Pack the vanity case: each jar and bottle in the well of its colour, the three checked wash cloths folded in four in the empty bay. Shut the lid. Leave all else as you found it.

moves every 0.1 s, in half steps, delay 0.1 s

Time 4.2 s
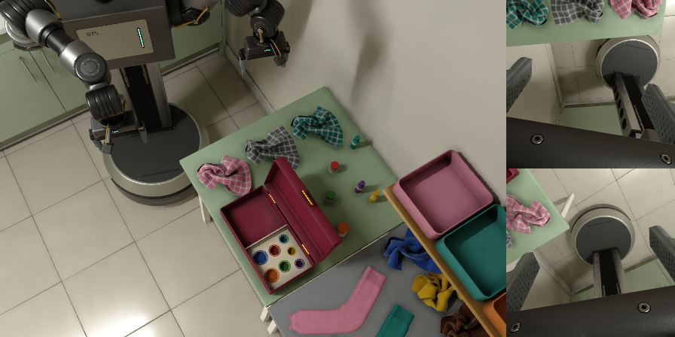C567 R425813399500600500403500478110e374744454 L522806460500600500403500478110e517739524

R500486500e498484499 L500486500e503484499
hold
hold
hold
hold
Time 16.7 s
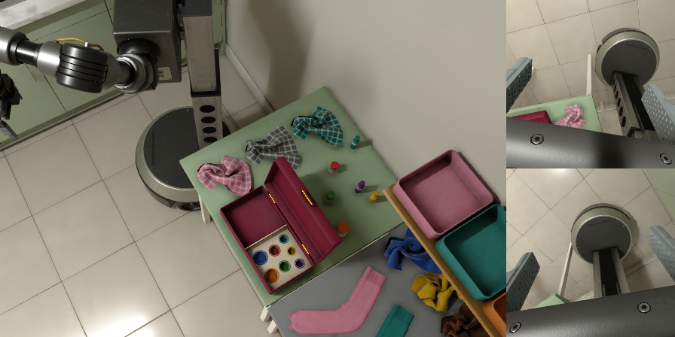C567 R307809519500600500493500600110e369740561 L352803413500600500493500600110e417736408

hold
hold
hold
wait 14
L500500500500542500460
L500500500500584500460e500500500
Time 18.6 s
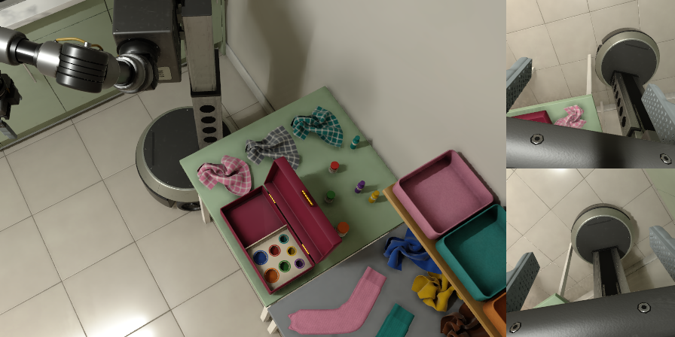C567 R307809519500600500493500600110e369740561 L352803413500600500495500600110e417736408

L502500501500604500460e499502497
L500500500500608500461e499502497
L500500500500608500500e500500500
L500498500500608500500e500500500
L501498503500608500500
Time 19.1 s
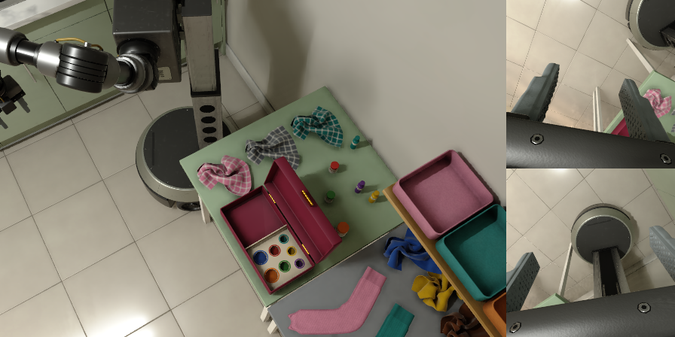C567 R307809519500600500493500600110e369740561 L352803413500600500577500564060e417736408

L499500502500606500500e500500500
L500500500499608502500e499502497
L500500500499608502500e501502496
L500500500500608500500e500500500
L500500500500606500500e500500500
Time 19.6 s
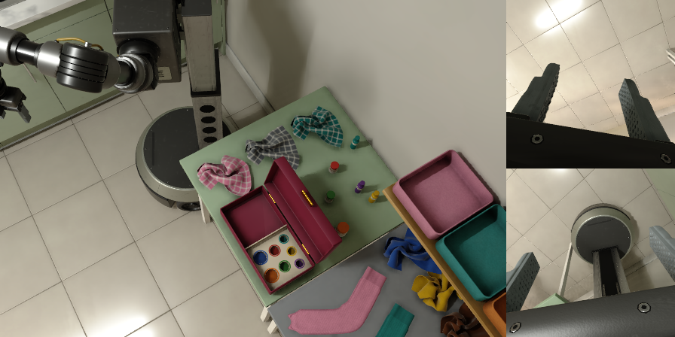C567 R307809519500600500493500600110e369740561 L352803413500600500597500474060e417736408

L502500501500606500500e500500500
L502498501500608500500e500500500
L500498500500608500500e500500500
L500500500500602500500
L500500500500564500500e500500500
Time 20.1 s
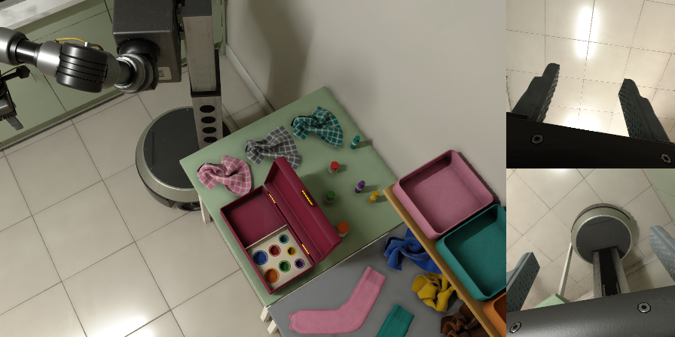C567 R307809519500600500493500600110e369740561 L352803413500600500543500410060e417736408

L502500501500524500500
hold
L500500500
hold
B505500500
B517500500
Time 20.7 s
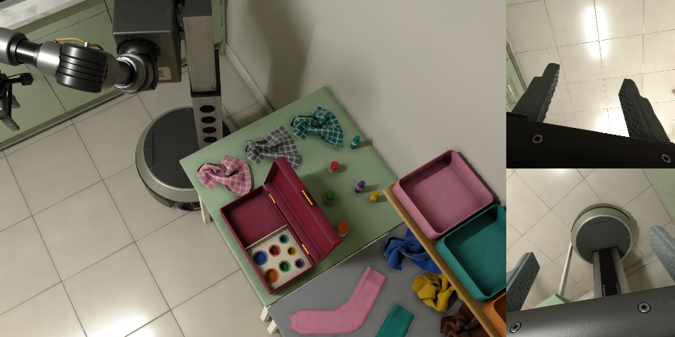C567 R307809519500600500493500600110e369740561 L352803413500600500516500401060e417736408

B531500499
B539500499
B538500499
B525500500
B510500503
